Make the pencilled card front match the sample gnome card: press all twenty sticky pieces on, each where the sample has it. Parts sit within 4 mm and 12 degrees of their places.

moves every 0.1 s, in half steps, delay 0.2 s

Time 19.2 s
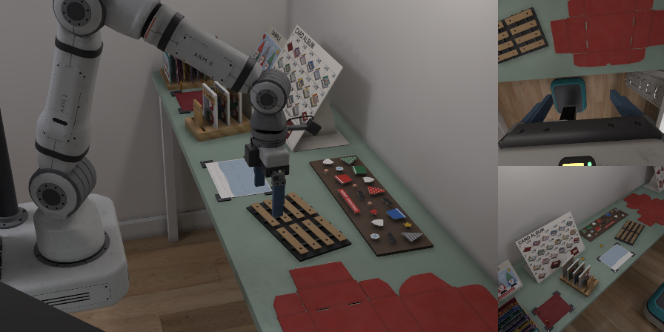C529 R511688554499600500528500404110e427592570

hold
B503500500
B510500500
B519500500
B528500500
B537500500
B543500500
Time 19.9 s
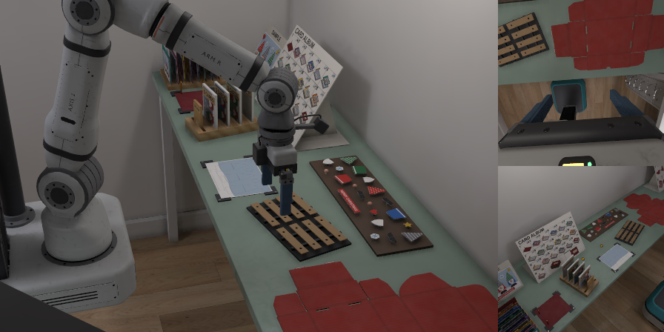C529 R517688556499600500528500404110e434592572

B547500500
B548500500
B548500500
B545500500
B540500500
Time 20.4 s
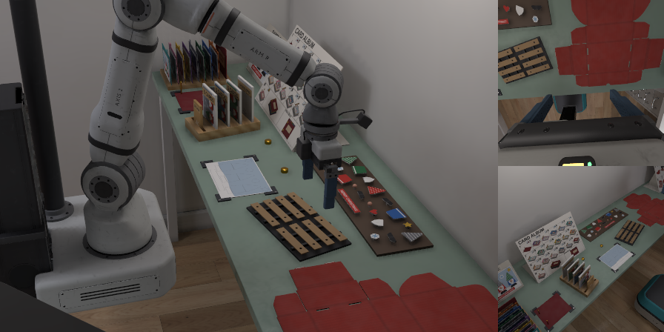C529 R541688563499600500528500404110e457592579

B533500500
B524500500
B514500500
hold
hold
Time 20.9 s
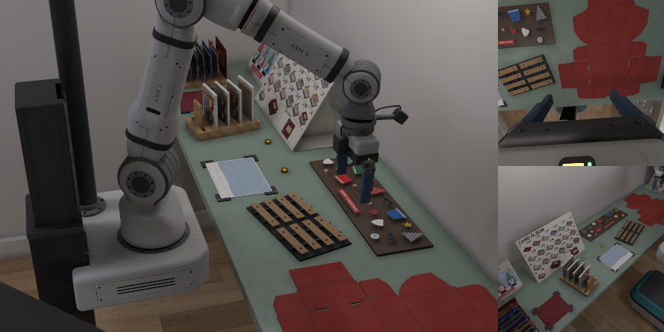C529 R555688567499600500528500404110e472592583

hold
hold
hold
hold
R505510513500498500460
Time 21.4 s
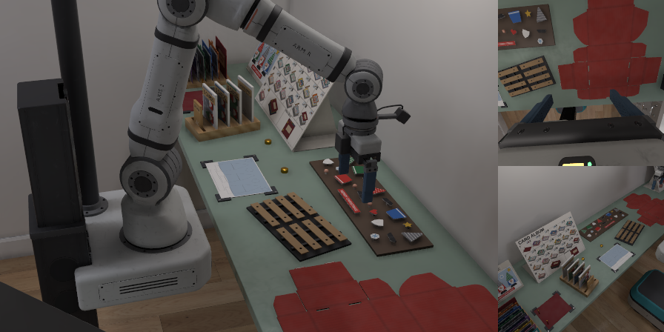C529 R555688567499600500528500404110e472592583

R512524530499494498460
R520540553499492498460
R524550569501490497460
R527558583502486499460
R529560591500484500460
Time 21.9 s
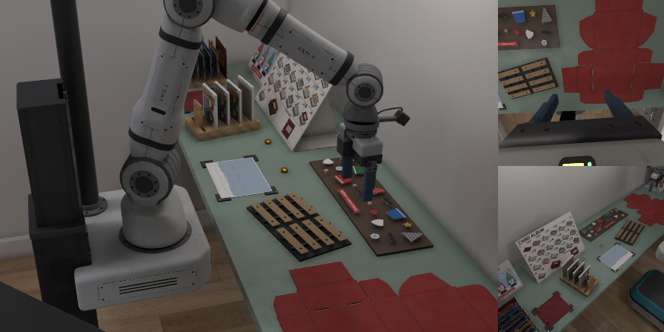C529 R559696577500600500533500406079e477593585

R532560596500484500460
R534558595502484499500
R533558594502486499500
R533558594502486499500
R531558595502484499500
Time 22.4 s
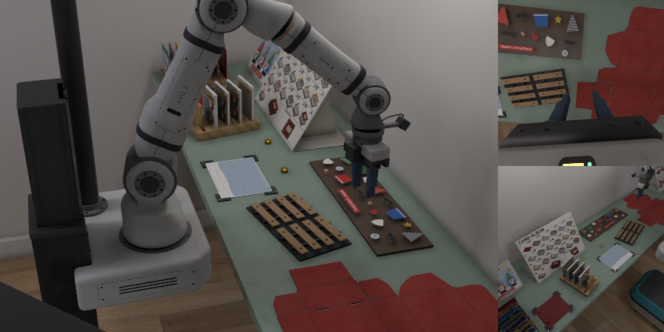C529 R567711601500600500546500411034e491599593

R533558594502484499500
R533558594500484500500
R533558594500484500500
R532558592502486499500
R528556585502486499500
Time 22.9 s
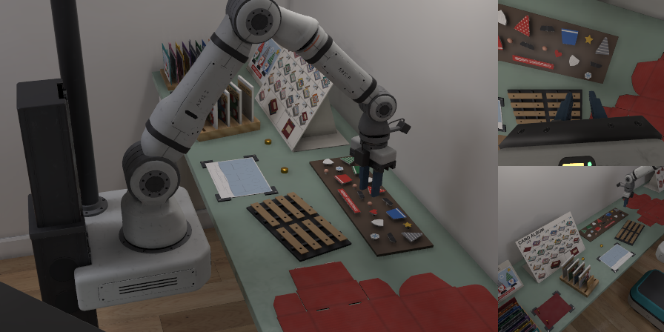C529 R575727626499600499558500419030e506609605

R523554572502488499500
R518552554502492499500
R511544533502496499500
R507532517
R504520507502498499500
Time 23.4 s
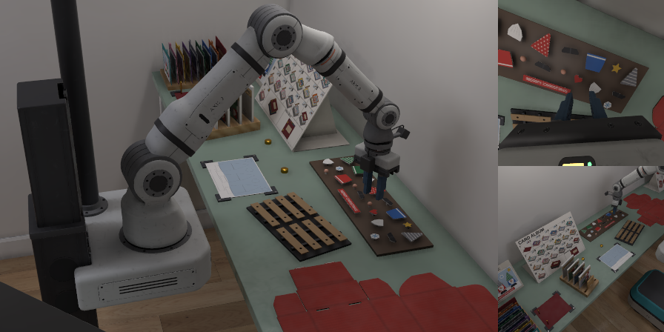C529 R581741643499600500565500424030e516621616

R501512502
R499506498
R499502498
hold
hold
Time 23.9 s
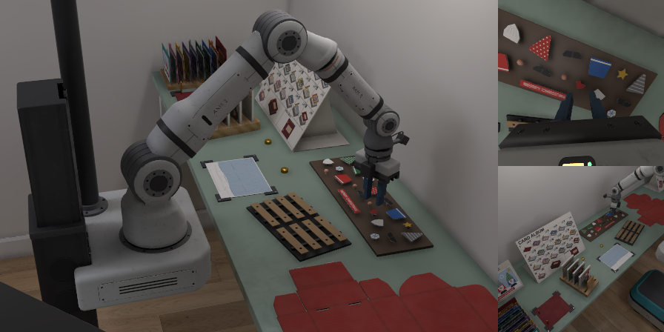C529 R581744643500600501566501425030e517623616

R502508504499506498500
R503516505497510499500
R502526504498508501500
R501534502
R500534500
R500530500
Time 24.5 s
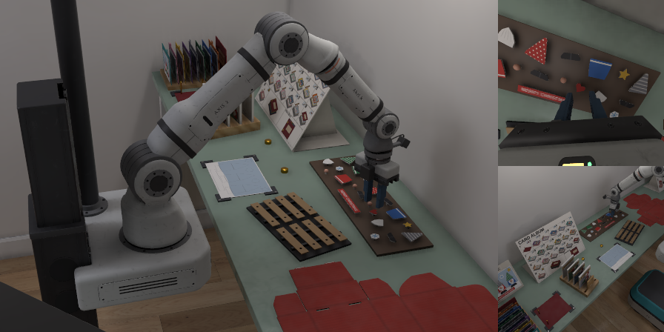C529 R582749644500600499562500422030e520626618

R500522500
R500514500
R500506500
hold
hold
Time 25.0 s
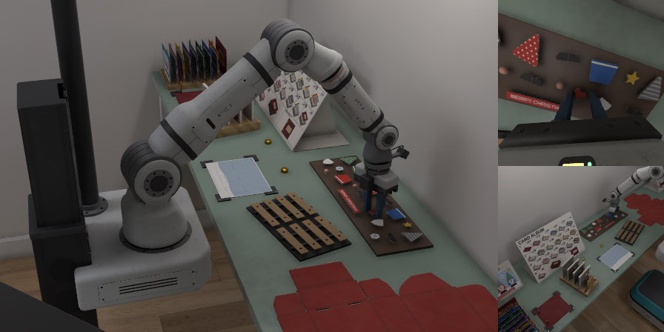C529 R582755644500600500562500422030e522629619

R500500500500500500487
hold
hold
hold
hold
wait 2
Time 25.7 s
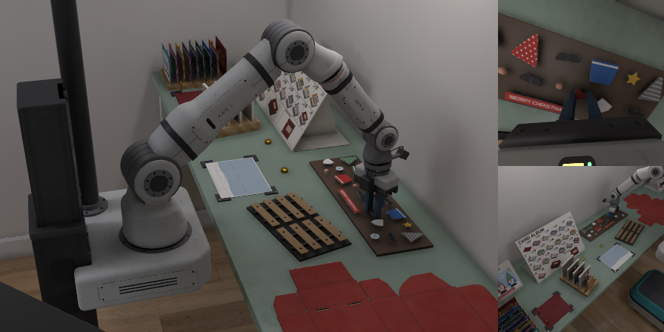C529 R582755644500600500562500422020e522629619

hold
R499484498
R496472502
R483472514502498499500
R464482534502496499500
R439490559500492500500
R419492576500490500500
R407496588500488500500
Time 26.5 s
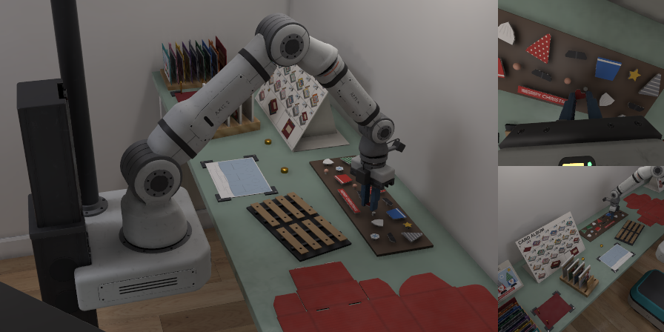C529 R577750649500600500564500423020e516624622

R404498591500488500500
R404500591500488500500
R402500592501488502500
R402500592501488502500
R402500592501488502500
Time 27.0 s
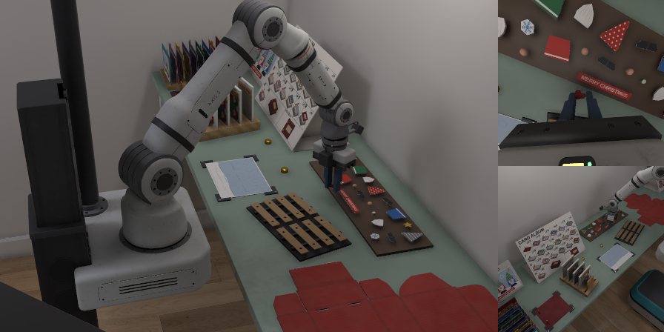C529 R552749672501600500572499430020e503620635

R402500592501488502500
R401500590501488502500
R402500592500488500500
R402500592500488500500
R403500589501488502500
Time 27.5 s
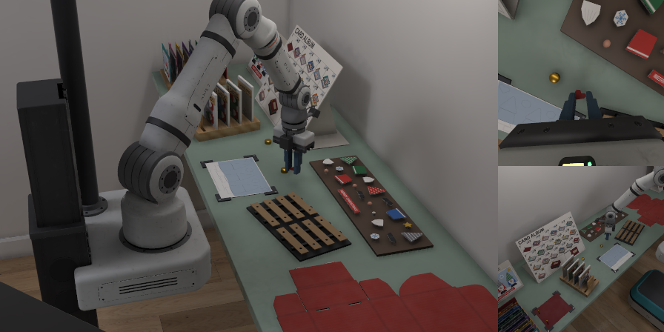C529 R526749696500600500579500438020e489620648

R407500585501490502500
R421506573501492502500
R440510558501492502500
R463514536
R481516519
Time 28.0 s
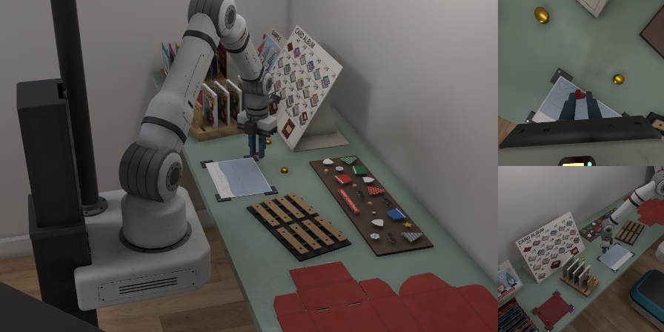C529 R503750717500600499584499446020e477625659

R492512507
R498508501502498499500
hold
R500502500500500500500
hold
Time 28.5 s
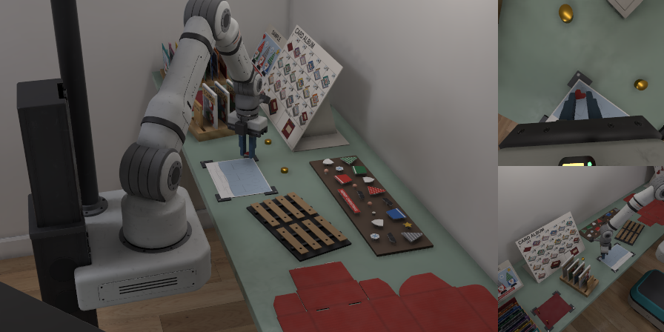C529 R500753721500600500585500447020e476627661

hold
hold
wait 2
R502506499
R504514498
R502516499
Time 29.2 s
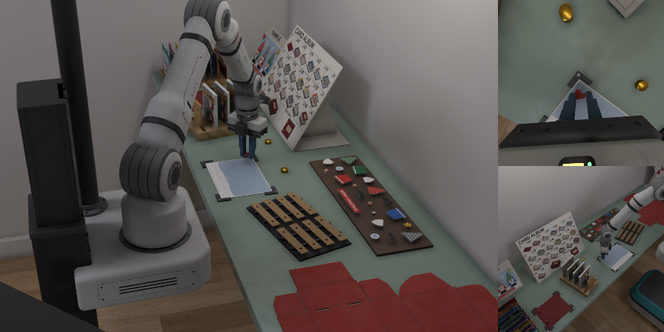C529 R500754721500600500585500447020e476627661

R500514500
R500510500
R500506500500500500504
hold
hold
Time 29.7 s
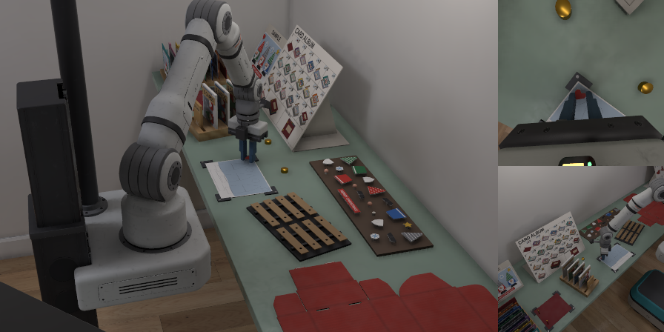C529 R500757721500600500585500447020e477629662

hold
R500500500
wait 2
R500494500
R500488500500500500476
R500488500
hold
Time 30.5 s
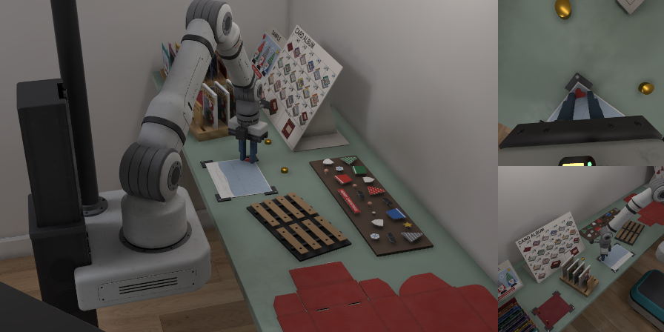C529 R500757721500600500585500447024e477629662

hold
hold
hold
R500502500
R500508500
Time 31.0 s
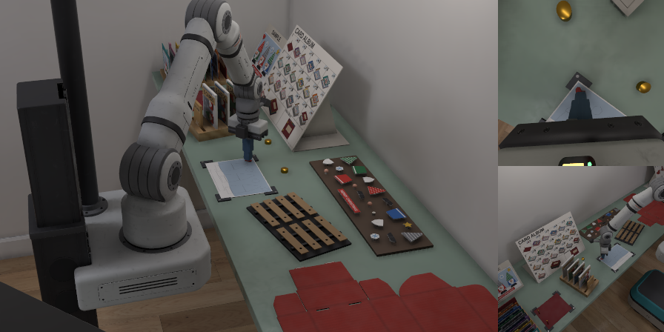C529 R500755721500600500585500447000e477628662

R500512500
R500512500
hold
hold
R500494500
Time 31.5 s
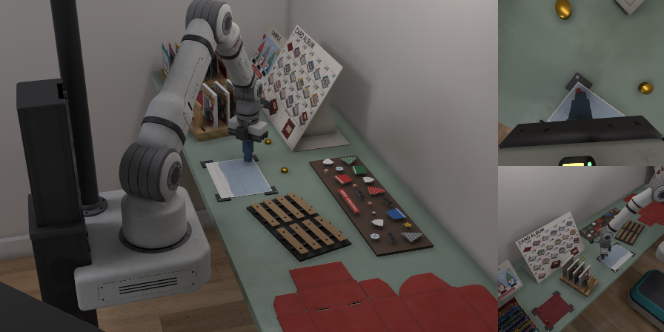C529 R500757721500600500585500447000e477629663

R502482499500500500531
R516462496500498500500
R535450490500494500500
R559454483500488500500
R581470476500482500500
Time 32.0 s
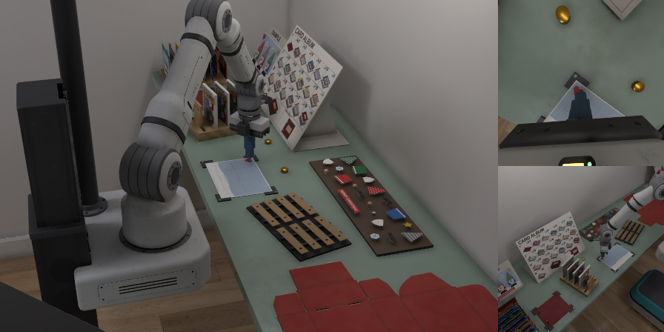C529 R504750720500600500586500449000e478626659

R598486474500480500500
R607496471500478500500
R610500472499478498500
R610498472499478498500
R609500470499478498500
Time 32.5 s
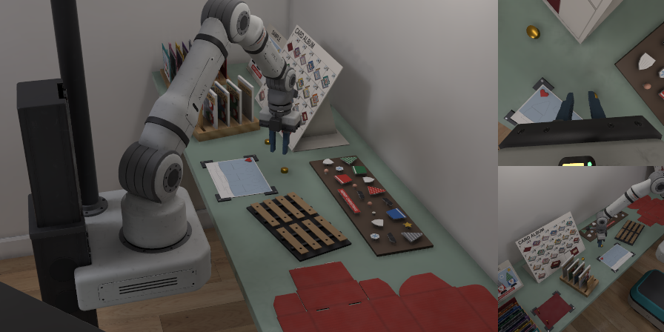C529 R529746714500600500594500466031e490627654

R609500470499478498500
R607500471499478498500
R599498473500478500500
R582502478500482500500
R562504484501488497500
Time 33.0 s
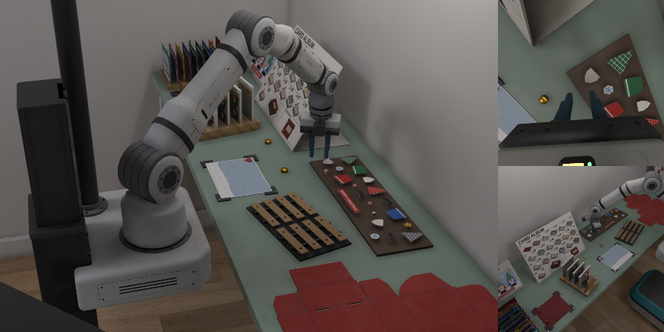C529 R557746706500600500599500485031e505635650

R538506491501492497500
R519508494
R508506498
R503504501
R500502500
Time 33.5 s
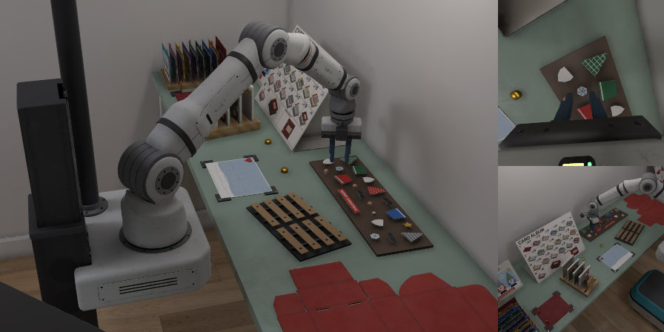C529 R566748704500600500600500492031e510639648

hold
hold
hold
R500512500500498500500
R499524498
R499530498
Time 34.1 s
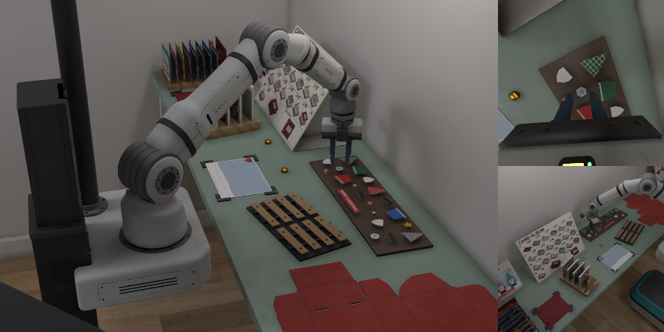C529 R566749704500600500600500492031e510640649

R500524500
R500516500
R500508500
R500504500
hold
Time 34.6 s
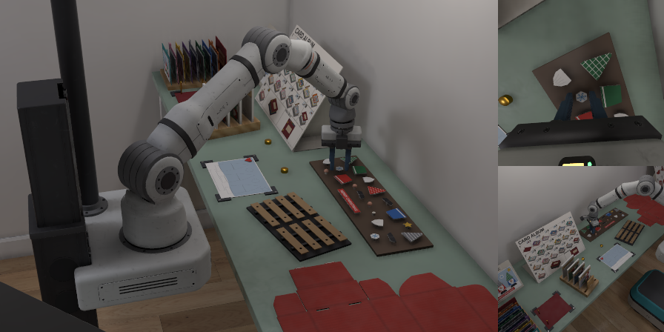C529 R566755704500600500600500493031e511643650

R500500500500500500487
hold
hold
hold
hold
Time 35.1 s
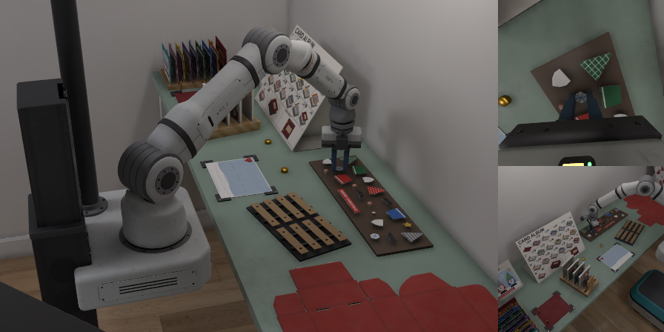C529 R566755704500600500600500493020e511643650

hold
R500486500
R497472499
R484472500
R464482501500502500500
R439490506498504501500
R420492507500506500500
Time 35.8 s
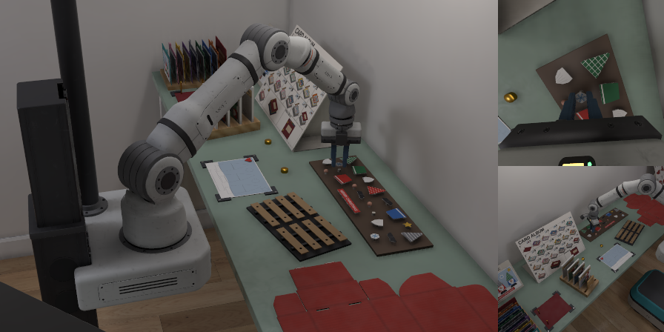C529 R564751704500600500600500493020e509638649

R404496507500508500500
R396498506500508500500
R392500507501508502500
R390500508501508502500
R390500508498508501500
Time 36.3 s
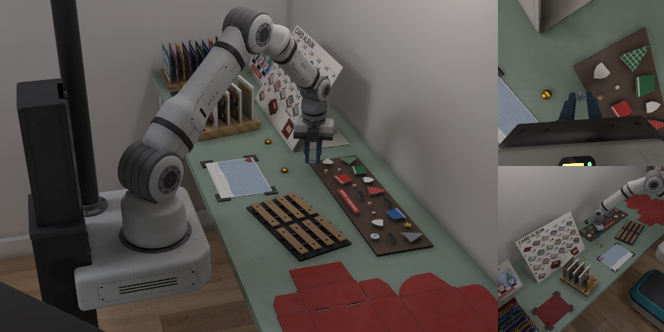C529 R541749705501600500599499487020e496628650

R391500509498508501500
R395500507501508502500
R403500505501508502500
R419504506501506502500
R438512504500504500500
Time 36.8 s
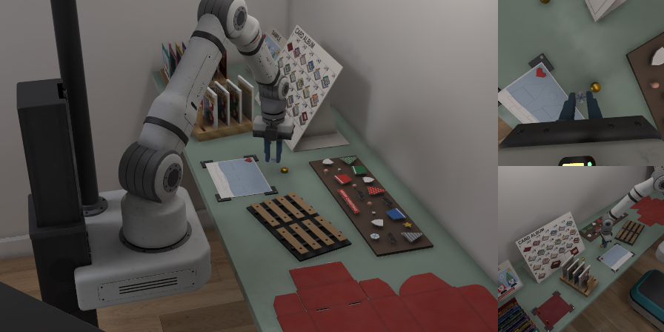C529 R513749707500600500598500479020e482621652

R462518502
R480520502498502501500
R492518502
R498512501501500502500
hold
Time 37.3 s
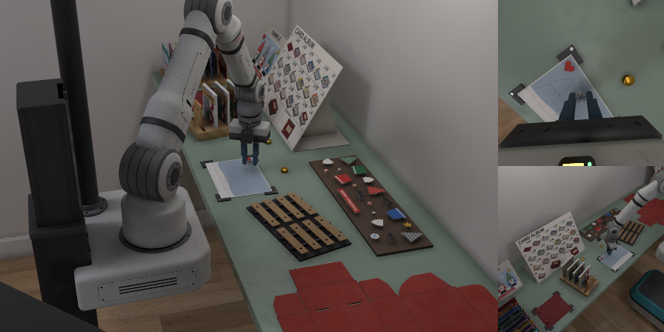C529 R501753708500600499597499476020e478621655

hold
hold
R499506498
R499512498
R499514498
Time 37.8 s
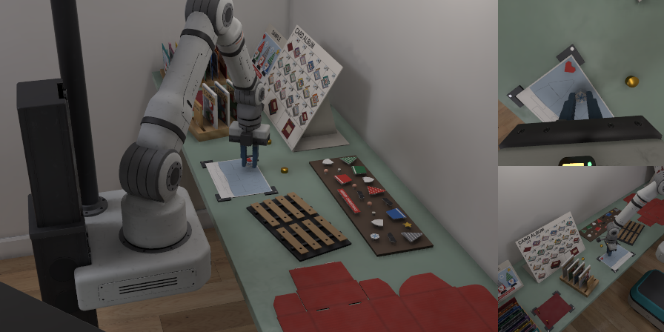C529 R501755708500600500597500476020e478622656

R500512500
R500508500
R500504500500500500504
hold
hold
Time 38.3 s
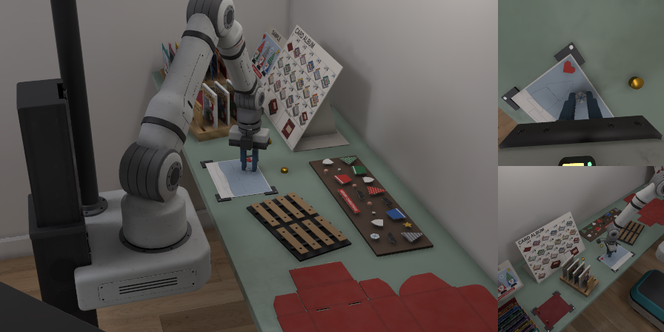C529 R501757708500600500597500476020e479624657

hold
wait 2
R500494500
R500488500500500500476
hold
R498496501
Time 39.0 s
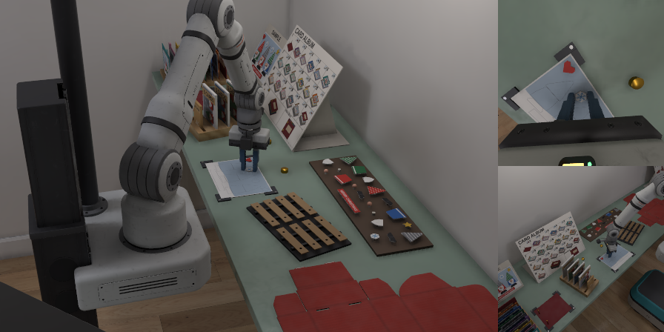C529 R501757708500600500597500476024e478623656

hold
R500498500
hold
R500500500
R500508500
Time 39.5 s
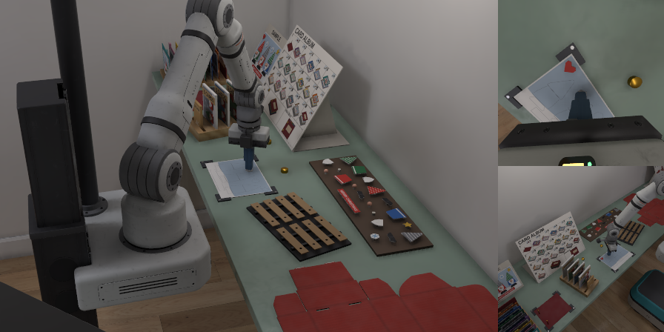C529 R501756708500600500597500476000e478623656

R500514500
R500512500
hold
hold
R500498500
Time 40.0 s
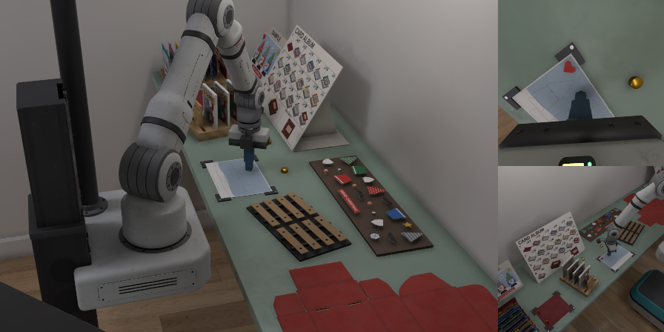C529 R501757708500600500597500476000e478623657

R501484497500500500531
R511462487
R525448470500498500500
R542456452500494500500
R558472434500492500500
R569486421499492498500
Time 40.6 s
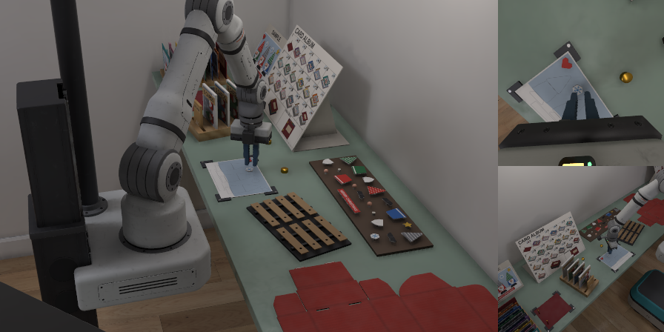C529 R504749704500600500597500477022e479617650

R574494414499492498500
R576500410500490500500
R576500410500490500500
R576500410499490498500
R576500410497490499500
